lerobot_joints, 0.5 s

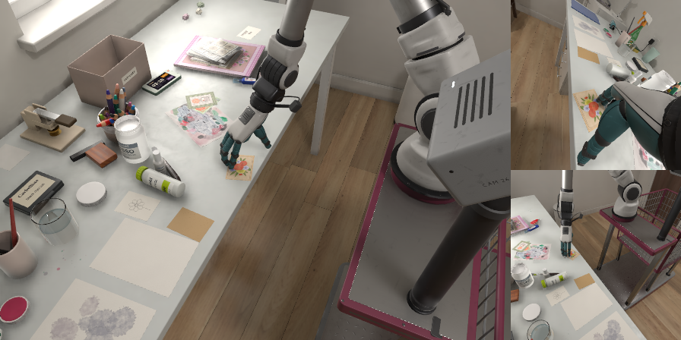R joints 23 39 14 133 -81 -21 14, 698 -86 19, -5 -6 -100, 56 82 -8, 96, tips 15 -12 123, 21 106 124, 4 108 125, -13 107 122. Camera 379 582 764, 28 -62 -74, -91 -41 0
{"j1.pos": 23.4, "j2.pos": 38.8, "j3.pos": 14.4, "j4.pos": 132.9, "j5.pos": -81.4, "j6.pos": -21.3, "j7.pos": 14.2, "grip.pos": 100, "thumb_x.pos": 15.0, "thumb_y.pos": -12.0, "thumb_z.pos": 123.1, "index_x.pos": 21.1, "index_y.pos": 105.7, "index_z.pos": 124.2, "middle_x.pos": 3.9, "middle_y.pos": 107.7, "middle_z.pos": 125.0, "ring_x.pos": -12.5, "ring_y.pos": 106.7, "ring_z.pos": 121.6}

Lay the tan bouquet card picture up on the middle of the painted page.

{"j1.pos": 23.8, "j2.pos": 37.7, "j3.pos": 12.8, "j4.pos": 137.1, "j5.pos": -76.6, "j6.pos": -22.9, "j7.pos": 7.5, "grip.pos": 100, "thumb_x.pos": 14.9, "thumb_y.pos": -11.9, "thumb_z.pos": 123.1, "index_x.pos": 21.1, "index_y.pos": 105.6, "index_z.pos": 124.3, "middle_x.pos": 4.1, "middle_y.pos": 104.1, "middle_z.pos": 126.2, "ring_x.pos": -12.6, "ring_y.pos": 106.7, "ring_z.pos": 121.6}
